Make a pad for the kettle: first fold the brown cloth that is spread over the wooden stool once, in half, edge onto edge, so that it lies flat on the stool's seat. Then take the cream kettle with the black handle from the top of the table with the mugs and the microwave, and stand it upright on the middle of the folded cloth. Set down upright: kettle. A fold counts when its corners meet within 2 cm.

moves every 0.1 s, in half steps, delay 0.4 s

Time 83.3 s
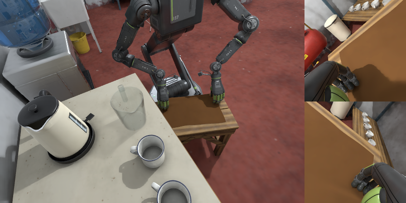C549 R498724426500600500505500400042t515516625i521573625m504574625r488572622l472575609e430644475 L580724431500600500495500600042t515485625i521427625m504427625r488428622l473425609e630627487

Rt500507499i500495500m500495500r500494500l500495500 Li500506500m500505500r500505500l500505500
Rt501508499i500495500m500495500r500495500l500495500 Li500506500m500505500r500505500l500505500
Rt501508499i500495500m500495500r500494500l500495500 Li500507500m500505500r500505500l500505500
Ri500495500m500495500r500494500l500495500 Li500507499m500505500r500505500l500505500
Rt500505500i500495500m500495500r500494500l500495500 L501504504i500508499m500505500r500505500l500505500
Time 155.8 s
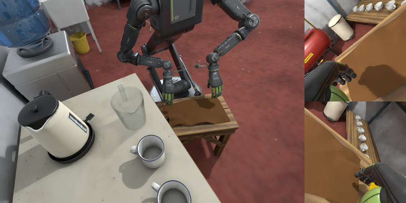C549 R506710428493600496500496400094t515492624i521601626m504601625r487602622l472601604e437649479 L576710436500600501490499599080t515501624i521405625m504406625r487406621l473406607e634627495

hold
R499498496
R499500474502502500500
R501502449506504497500
R500506431507504495500e508504452
R499506417507506493500e510504443
R499504413507506495500e514504445
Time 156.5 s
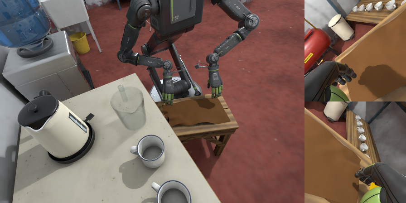C549 R506709427493600496500496400094t515492624i521601626m504601625r487602622l472601604e437649479 L575710435500600501490499599080t515501624i521405625m504406625r487406621l473406607e633628495

R501506416507506495500e517504450
R500516433505504495500e517502460
R499528451
R499534472500502498500
R500534488
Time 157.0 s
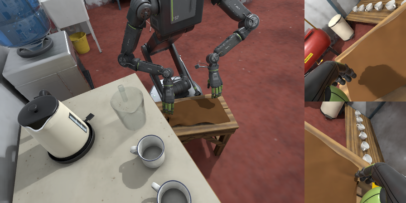C549 R506711408497600502495502400094t515492624i521601626m504601625r487602622l472601604e440650466 L575710435500600501490499599080t515501624i521405625m504406625r487406621l473406607e633628495

R499526496
R500520498
R500514500
R500510502
R500504502
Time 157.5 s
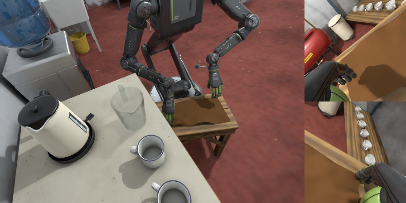C549 R506719396500600505492505400094t515492624i521601626m504601625r487602622l472601604e445651460 L575710435500600501490499599080t515501624i521405625m504406625r487406621l473406607e633628495

hold
hold
hold
hold
R500500500
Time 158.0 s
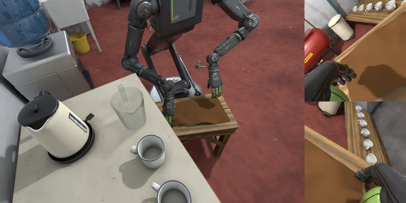C549 R506723396500600504492504400094t515492624i521601626m504601625r487602622l472601604e446652460 L575710435500600501490499599080t515501624i521405625m504406625r487406621l473406607e633628495

R500502500m501500500
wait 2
R498502498
R497502494i500500499
R494502489
R493502485m500502501
R491502485i500501500
R492502487
R492502489
R494502489m499503500
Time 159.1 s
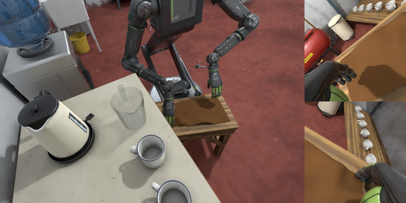C549 R505723395500600504492504400093t515492624i521600625m505600625r487602622l472601604e446652460 L575710435500600501490499599080t515501624i521405625m504406625r487406621l473406607e633628495

hold
hold
hold
R498478500
R497456507m499502500
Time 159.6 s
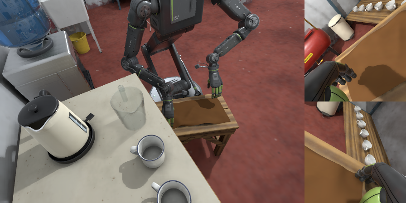C549 R504723391500600504492504400094t515493624i521602625m505600626r487602622l472601604e446651458 L575710435500600501490499599080t515501624i521405625m504406625r487406621l473406607e633628495

R498448535500498500500m500500499
R498452567m500499500
R495460586498498500500
R494468591496496501500m500499500e464486551
R496474588e468486546
